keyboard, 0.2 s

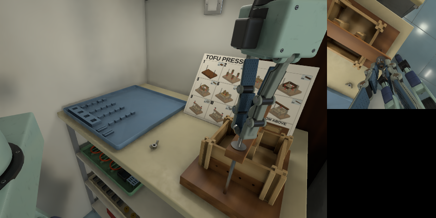R 150 155 246, -1 100 0, 14 0 -99, 17. Base. Camera 382, 1 46 89, 100 -2 0

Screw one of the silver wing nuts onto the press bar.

> f1 s1 x7
